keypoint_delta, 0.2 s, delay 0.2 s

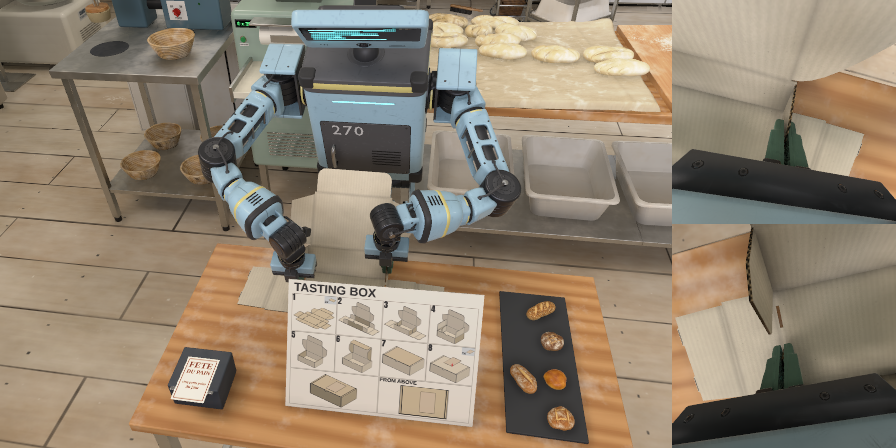R -146 1126 1091, 4 97 22, 99 0 -16, 3. L 96 1100 1115, 4 97 22, 99 0 -16, 3. Base. Camera 1164, -3 64 77, 100 4 0

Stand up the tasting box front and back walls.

R501505498496499505505499504 L493548451503478560511478559 B500500500
